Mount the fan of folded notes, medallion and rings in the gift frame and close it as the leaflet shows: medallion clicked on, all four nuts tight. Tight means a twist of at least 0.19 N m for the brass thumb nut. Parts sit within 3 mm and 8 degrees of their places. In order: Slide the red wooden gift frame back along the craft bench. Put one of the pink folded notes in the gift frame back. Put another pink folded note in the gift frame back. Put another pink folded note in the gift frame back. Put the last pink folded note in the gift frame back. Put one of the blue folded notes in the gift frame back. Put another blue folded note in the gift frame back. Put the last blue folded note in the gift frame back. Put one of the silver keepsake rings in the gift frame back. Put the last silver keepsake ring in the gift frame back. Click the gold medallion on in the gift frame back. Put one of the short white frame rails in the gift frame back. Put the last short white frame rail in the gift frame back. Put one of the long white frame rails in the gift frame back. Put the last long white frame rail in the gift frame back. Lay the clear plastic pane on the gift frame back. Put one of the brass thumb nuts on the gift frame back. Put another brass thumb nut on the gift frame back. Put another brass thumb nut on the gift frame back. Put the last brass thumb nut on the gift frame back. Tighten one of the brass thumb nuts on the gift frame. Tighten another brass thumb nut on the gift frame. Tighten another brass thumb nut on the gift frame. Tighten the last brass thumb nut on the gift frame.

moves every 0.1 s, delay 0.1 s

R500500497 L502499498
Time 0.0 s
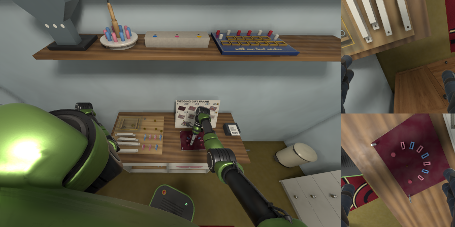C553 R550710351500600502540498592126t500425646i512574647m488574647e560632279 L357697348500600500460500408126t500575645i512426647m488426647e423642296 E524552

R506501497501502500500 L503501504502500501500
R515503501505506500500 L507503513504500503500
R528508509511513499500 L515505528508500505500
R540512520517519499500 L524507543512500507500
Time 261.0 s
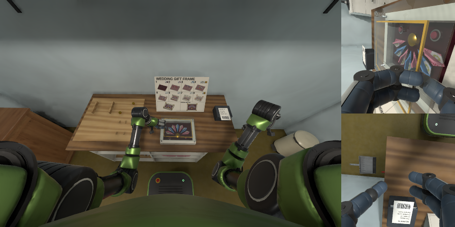C558 R620657317500600499402500481031t500475645i512524647m488524646e567655255 L495688336585553500447585500000t500524645i512519616m488519616e448657249 E500557

hold
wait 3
L498500500
hold
hold
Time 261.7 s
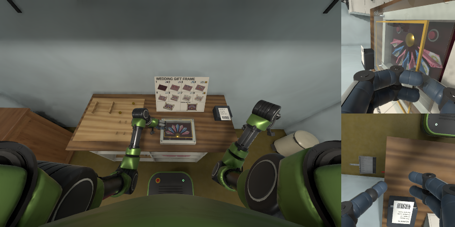C558 R620657317500600499402500481031t500475645i512524647m488524646e567655255 L496688336585553500447585500000t500524645i512519616m488519616e448657249 E500557

hold
L498504498
L497509498500501499500
L496511498
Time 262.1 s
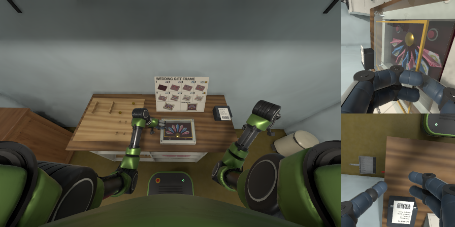C558 R620657317500600499402500481031t500475645i512524647m488524646e567655255 L495689336585553500447585500000t500524645i512519616m488519616e448657249 E500557

L497511498
L498510498
L499509498
hold
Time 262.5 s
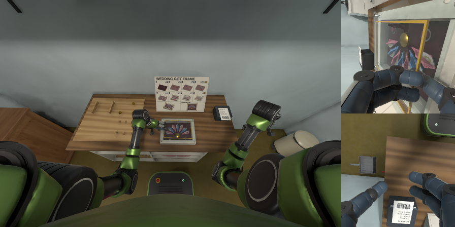C558 R620657317500600499402500481031t500475645i512524647m488524646e567655255 L495693336585552499448585501000t500524645i512519616m488519616e448657249 E500557

hold
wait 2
Lt500500501i500505491m500505491
hold
hold
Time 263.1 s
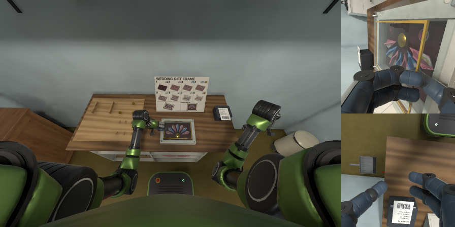C558 R620657317500600499402500481031t500475645i512524647m488524646e567655255 L495694336585552500448585501000t500526646i512520613m488520613e448657248 E500557

Lt500496499i500501497m500501497
Lt500493498
Lt500491497i500501498m500501498
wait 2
Lt500499500i500502497m500502497
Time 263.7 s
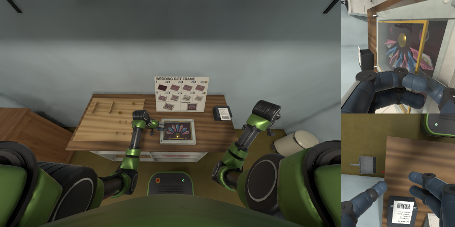C558 R620657317500600499402500481031t500475645i512524647m488524646e567655255 L495694336585552500448585500000t500525645i512522607m488522607e447657248 E500557

L498500499500500500500t500498500i500502496m500502496
Lt500497500i500502495m500502495
Lt500495499i500502495m500502495
Lt500494499
Li500501497m500501497
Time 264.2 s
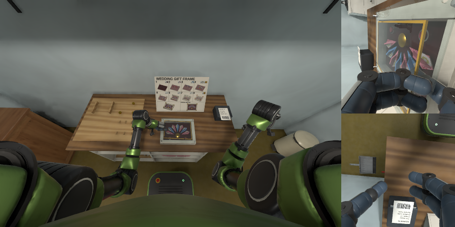C558 R620657317500600499402500481031t500475645i512524647m488524646e567655255 L495694336585552499448585500000t500524646i512523602m488523602e448657249 E500557

L495500499
L491500499
L485500499
L481500499t500502500
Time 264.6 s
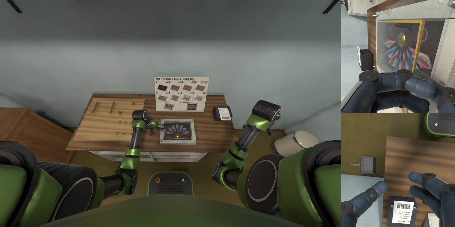C558 R620657317500600499402500481031t500475645i512524647m488524646e567655255 L493694336585552500448585500000t500521646i512524600m488524600e447657248 E500557

L480500499t500506500
L480501499t500508500
L483501499t500506500
L486501499t500502499
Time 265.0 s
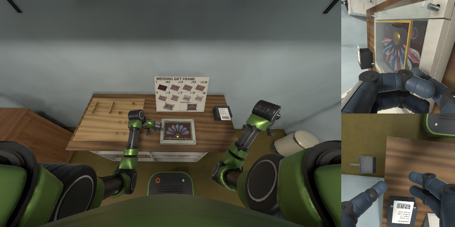C558 R620657317500600499402500481031t500475645i512524647m488524646e567655255 L487694336585552500448585500000t500528646i512524600m488524600e447657248 E500557

L490501499t500495499
L492502499t500489499
L494503499t500485499
L495503499t500485499
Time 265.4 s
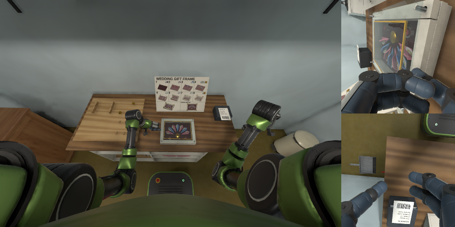C558 R620657317500600499402500481031t500475645i512524647m488524646e567655255 L483694336585552499448585500000t500524645i512524600m488524600e446657248 E500557

L495503499t500490499
L495503499t500499500
L493502499t500510501
L491501498t500515501
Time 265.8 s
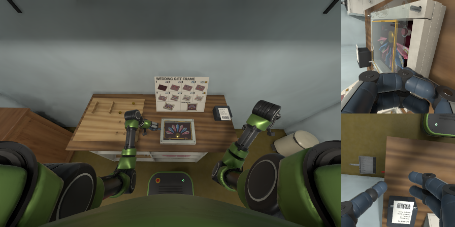C558 R620657317500600499402500481031t500475645i512524647m488524646e567655255 L482695336585552499448585500000t500515645i512524600m488524600e446657248 E500557

L490499498t500514501
L490497499t500504500
L493497499t500498500
Lt500496500
